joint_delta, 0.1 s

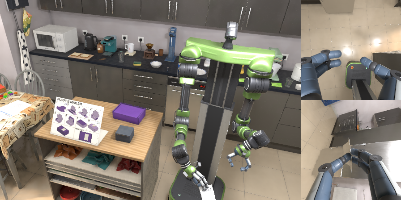R joints -16 18 85 30 -81 -44, 640 100 170, 42 88 -22, 19 15 97, 0, tips 0 -7 144, 12 6 146, -12 6 146. L joints 22 -13 136 52 -109 82, 421 241 171, 44 -4 -90, -1 -100 4, 41, tips 0 29 130, 12 -28 130, -12 -28 130. Torso joints 728. Base. Camera 1562 162 1249, -78 -35 -52, -43 90 4

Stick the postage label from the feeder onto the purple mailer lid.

R501496507501498500500t500510495i500493496m500490496 L498497505499501501501t500499500i500500500m500500501 B494496492
